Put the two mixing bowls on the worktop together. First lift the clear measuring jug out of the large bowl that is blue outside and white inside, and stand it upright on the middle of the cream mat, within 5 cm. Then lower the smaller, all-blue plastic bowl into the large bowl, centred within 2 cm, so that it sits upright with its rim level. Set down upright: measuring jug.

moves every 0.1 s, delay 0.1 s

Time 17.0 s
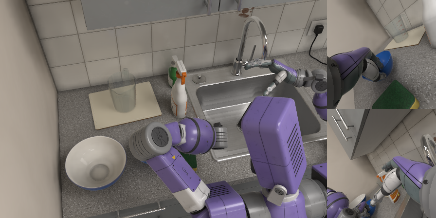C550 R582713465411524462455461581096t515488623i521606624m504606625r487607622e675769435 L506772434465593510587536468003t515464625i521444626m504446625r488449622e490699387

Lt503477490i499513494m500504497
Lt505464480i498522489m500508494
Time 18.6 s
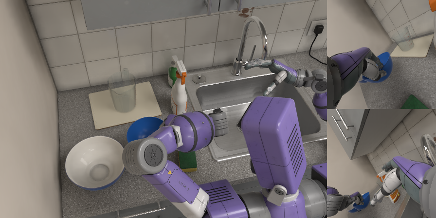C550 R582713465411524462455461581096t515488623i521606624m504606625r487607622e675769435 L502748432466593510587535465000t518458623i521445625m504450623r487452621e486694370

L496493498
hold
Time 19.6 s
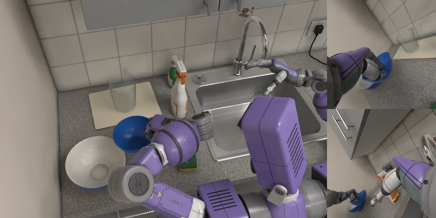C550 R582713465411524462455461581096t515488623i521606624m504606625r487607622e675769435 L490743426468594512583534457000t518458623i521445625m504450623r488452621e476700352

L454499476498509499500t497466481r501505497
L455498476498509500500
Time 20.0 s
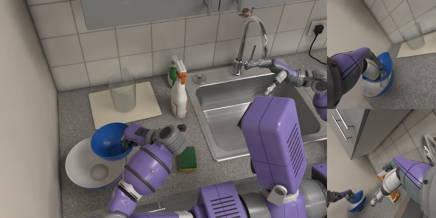C550 R582713465411524462455461581096t515488623i521606624m504606625r487607622e675769435 L471743416472595514577531445000t518459623i521445625m504450623r488452621e463734338

L461517481496506497500e504567504
L475529486495503497500t496466480i498527485e508544495
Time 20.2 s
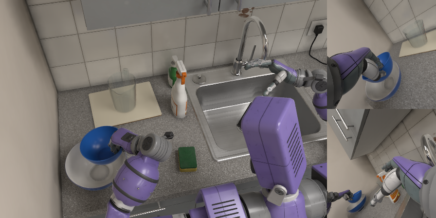C550 R581713465411524462455461581096t515488623i521606624m504606625r487607622e675769435 L462744412474595515574530439000t518459623i521445625m504450624r488452621e462753340

L490535493496501497500e508530487
L498534497496499498500e507519486
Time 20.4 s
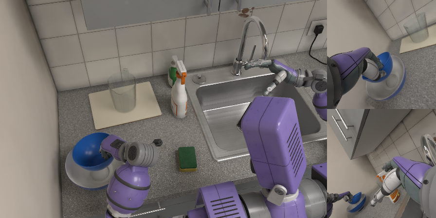C550 R581713465411524462455461581096t515488623i521606624m504606625r487607622e675769435 L456747409477596514573526437000t518459623i521445625m504450624r488452621e464764339

L499530499497499498500e506515485
L500523499e506510487
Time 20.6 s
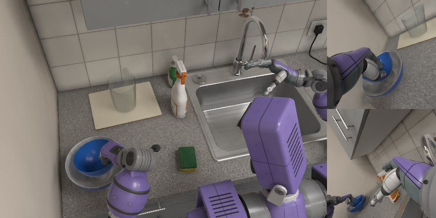C550 R582713465411524462455461581096t515488623i521606624m504606625r487607622e675769435 L456755408479597511573523435000t517459623i521445625m504450624r488451621e466768336

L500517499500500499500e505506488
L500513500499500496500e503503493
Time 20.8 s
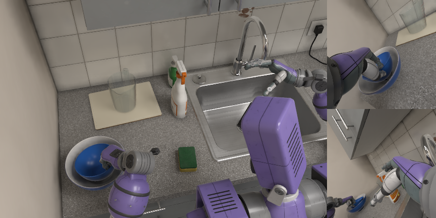C550 R581713465411524462455461581096t515488623i521606624m504606625r487607622e675769435 L455762407480598509574521435000t517459623i521445625m504450624r488451621e467770334

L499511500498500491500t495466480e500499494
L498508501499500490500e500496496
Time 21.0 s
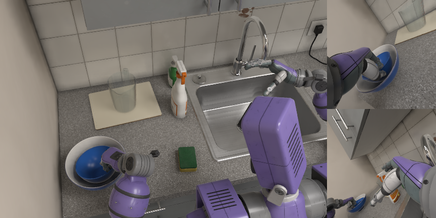C550 R582713465411524462455461581096t515488623i521606624m504606625r487607622e675769435 L456765407482598508574519435000t517459623i521445625m504450624r488451621e468771332

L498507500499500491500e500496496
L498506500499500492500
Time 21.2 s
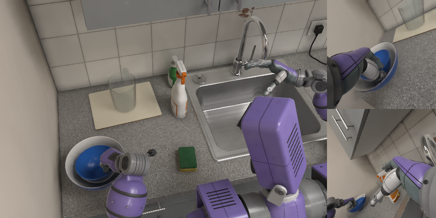C550 R582713465411524462455461581096t515488623i521606624m504606625r487607622e675769435 L455767407490599508575513435000t517459623i521446625m504450623r488452621e468770331

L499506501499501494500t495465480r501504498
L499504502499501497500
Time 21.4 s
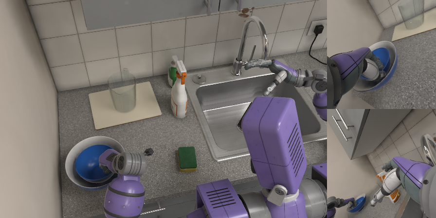C550 R582713465411524462455461581096t515488623i521606624m504606625r487607622e675769435 L455768407494600507576509435000t517460623i521446625m504451623r488452620e468770330

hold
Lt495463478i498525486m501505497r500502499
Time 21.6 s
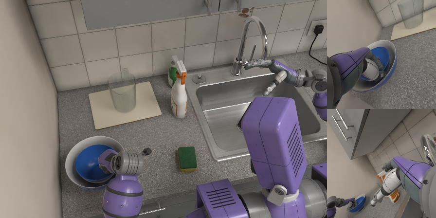C550 R582713465411524462455461581096t515488623i521606624m504606625r487607622e675769435 L455769407498600506576506435000t517460624i521446625m504451623r488453620e468770330

hold
Lt498472486i499519490m501504498r500501499
L500501500500500499500t497490496i500507497m500502499r500501500
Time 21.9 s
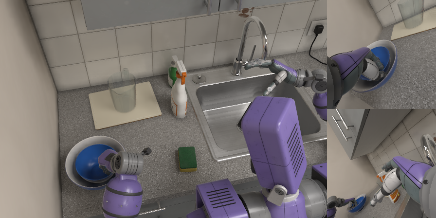C550 R582713465411524462455461581096t515488623i521606624m504606625r487607622e675769435 L455769407498600506576506435000t517460624i521446625m505451623r488453620e467770330

Lt500501500i500499500m499500500r501500500
Lt500501500i501499500m499499500r500499500
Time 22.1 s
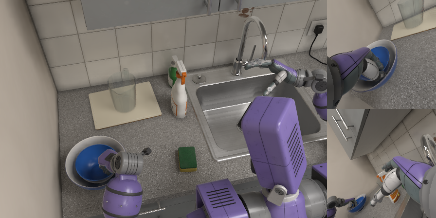C550 R582713465411524462455461581096t515488623i521606624m504606625r487607622e675769435 L455769407498600506576505435000t517461624i520446625m505451623r488452620e468770330

Lt499501500i500498500m499498500r500498500
Lt499501500i500498500m500497500r500497500
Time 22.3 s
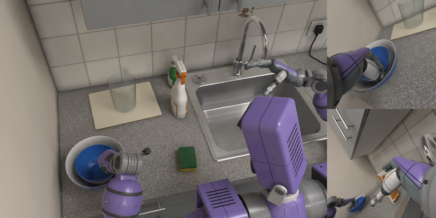C550 R582713465411524462455461581096t515488623i521606624m504606625r487607622e675769435 L455769407499600506576505435000t518463624i521445625m504450623r489452620e468770330

Lt499503499i500496500m500495500r500495500
Lt499504499i500496500
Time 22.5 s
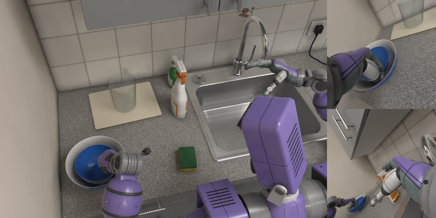C550 R582713465411524462455461581096t515488623i521606624m504606625r487607622e675769435 L455769407499600506576505435003t517464624i521443625m504448623r488450620e468770330

Li500496500
Li500499500
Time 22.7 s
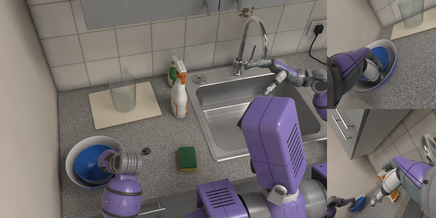C550 R581713465411524462455461581096t515488623i521606624m504606625r487607622e675769435 L455769408499600506576505435006t517465623i521441625m504445623r488447620e468770330

Lt500503501i500501500
Lt500503501i500502500
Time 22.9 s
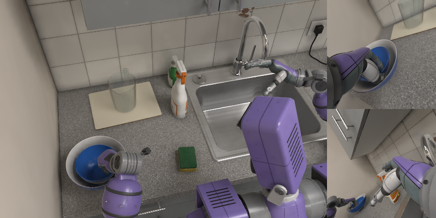C550 R581713465411524462455461581096t515488623i521606624m504606625r487607622e675769435 L455769407499600506576505435008t516465623i521440625m504445623r488447620e468770330

hold
hold
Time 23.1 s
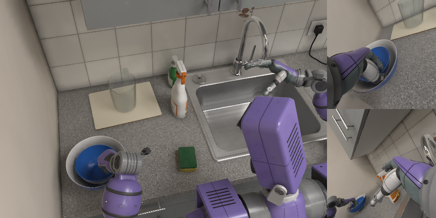C550 R581713465411524462455461581096t515488623i521606624m504606625r487607622e675769435 L455769408499600506576505435008t516466623i521441625m504445623r488447620e467770330

L501485500t500506501i500496500m500494501r500493501
L501469500500500501500t500513501i500490501m500487502r500490501
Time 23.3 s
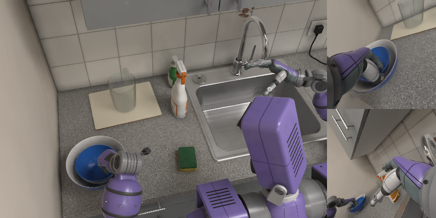C550 R581713465411524462455461581096t515488623i521606624m504606625r487607622e675769435 L455769407499600506576505435008t516466624i521441625m504445623r488447620e467770330

L503456499502500504500t499516501i500485501m500483502r500485501
L506452496503500506500t499516500i500482500m500480501r500483501
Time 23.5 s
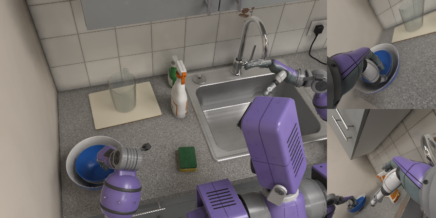C550 R582713465411524462455461581096t515488623i521606624m504606625r487607622e675769435 L455761407498600506576506435023t516474624i521435625m504437624r488439621e466765332

L508452493505500508500t499515500i500482500m500482501r500481501
L509458491506499509500m500487500
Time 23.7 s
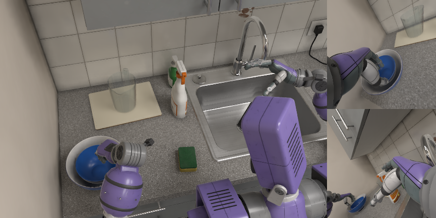C550 R581713465411524462455461581096t515488623i521606624m504606625r487607622e675769435 L456753407494599508575510435039t515482625i521427626m504428625r488432621e464759334

L510465491506500509500r499489500
L510472492504500508500
